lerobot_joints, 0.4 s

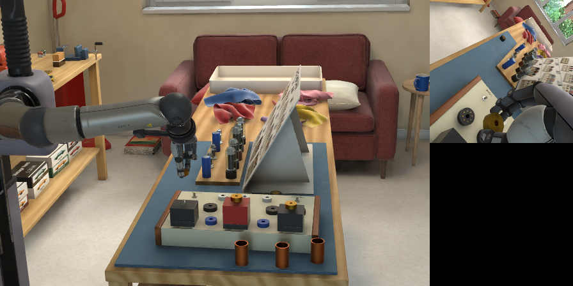R joints 105 56 82 64 -47 -89 -78, 529 -264 166, 0 1 -100, 3 100 1, 19, tips 13 24 104, 20 55 105, 5 56 105, -8 35 47. Torso joints 731. Base. Camera 799 -1707 718, -13 94 -31, 99 12 -3
{"j1.pos": 104.6, "j2.pos": 55.6, "j3.pos": 81.6, "j4.pos": 64.0, "j5.pos": -47.4, "j6.pos": -89.4, "j7.pos": -78.4, "grip.pos": 23, "thumb_x.pos": 12.8, "thumb_y.pos": 24.2, "thumb_z.pos": 103.8, "index_x.pos": 20.3, "index_y.pos": 55.0, "index_z.pos": 104.8, "middle_x.pos": 5.4, "middle_y.pos": 55.7, "middle_z.pos": 105.1, "ring_x.pos": -8.4, "ring_y.pos": 35.1, "ring_z.pos": 47.1, "t1.pos": 730.7, "forward.pos": 0.0, "left.pos": 0.0, "turn_left.pos": 0.0}

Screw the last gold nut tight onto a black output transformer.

{"j1.pos": 101.1, "j2.pos": 54.8, "j3.pos": 79.6, "j4.pos": 56.1, "j5.pos": -47.0, "j6.pos": -91.1, "j7.pos": -87.7, "grip.pos": 5, "thumb_x.pos": 13.8, "thumb_y.pos": 41.2, "thumb_z.pos": 98.8, "index_x.pos": 18.7, "index_y.pos": 46.5, "index_z.pos": 102.0, "middle_x.pos": 4.4, "middle_y.pos": 44.8, "middle_z.pos": 101.1, "ring_x.pos": -8.4, "ring_y.pos": 36.1, "ring_z.pos": 47.1, "t1.pos": 730.8, "forward.pos": 0.1, "left.pos": -0.2, "turn_left.pos": 0.0}
